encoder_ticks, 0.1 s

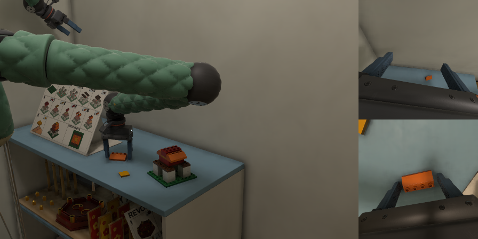R joints 79 44 -110 125 -114 73 54, 545 -128 15, 0 0 -100, -53 85 0, 82. L joints 152 -14 146 130 114 52 66, 705 380 440, 75 -18 -64, -8 -98 18, 110. Torso joints 693. Base. Camera -312 -1281 643, 68 66 -32, 69 -72 -1
2948,2551,794,3475,753,2875,2667,82,3778,1885,3714,3526,3344,2638,2805,110,693,0,0,2048

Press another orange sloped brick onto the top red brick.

2948,2552,794,3475,754,2875,2666,45,3778,1885,3714,3526,3344,2638,2805,110,693,0,0,2048
